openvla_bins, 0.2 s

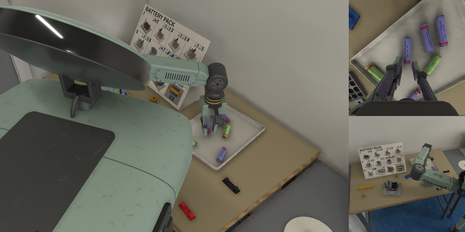R 129 44 1287, -2 69 73, 99 -11 13, 25. Base. Camera 925, 0 -75 -67

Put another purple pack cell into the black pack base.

128 133 133 128 129 129 53 128 128 128
